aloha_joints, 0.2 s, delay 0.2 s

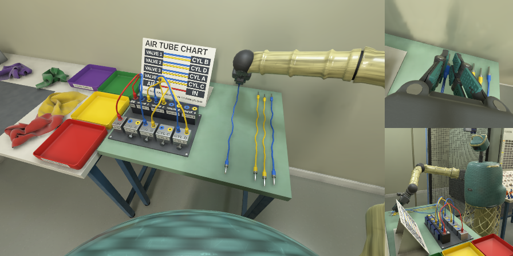R joints 103 42 66 101 53 66 88, 911 -229 930, 65 -19 -74, -28 -96 0, 12. Torso joints 601. Camera 128 0 1446, 65 1 -76, 2 -100 0
[1.805, 0.737, 1.160, 1.760, 0.924, 1.156, 1.529, 0.11, 0.601]

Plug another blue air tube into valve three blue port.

[1.871, 0.692, 1.221, 1.717, 1.257, 1.310, 1.478, 0.00, 0.601]
